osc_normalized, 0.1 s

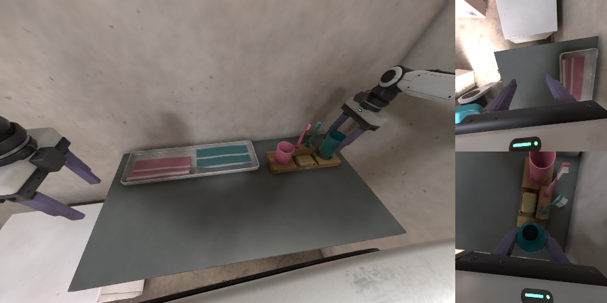R 499 -515 103, 2 25 -97, 100 -5 0, 64. L 370 299 193, 0 0 -100, 100 -4 0, 81. Base. Head -11 49. Camera 146 -14 545, 65 -12 -75, -18 -98 0

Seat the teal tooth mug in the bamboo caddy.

[0.000, 0.000, 0.000, 0.000, 0.000, 0.000, 0.15, 0.000, 0.000, 0.000, 0.000, 0.000, 0.000, -0.27, 0.000, 0.000, 0.000, 0.000, 0.000]
